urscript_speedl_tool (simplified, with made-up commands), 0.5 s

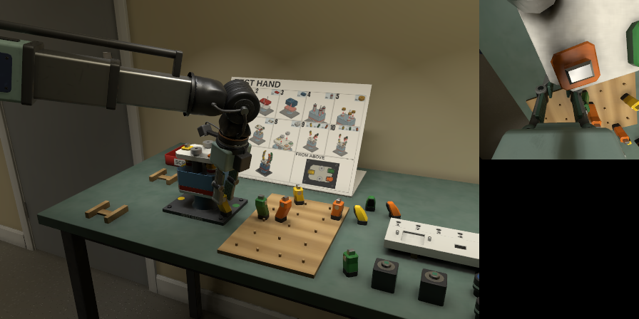R -46 387 824, -18 97 19, 71 0 70, 20. Base. Camera 456, -1 35 94, 100 2 0

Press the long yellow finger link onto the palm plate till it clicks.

speedl(in_tool([0.034, 0.014, -0.212, -0.02, 0.00, 0.07]), a=5)
rq_move(254)
set_base([0.000, 0.000, 0.000])
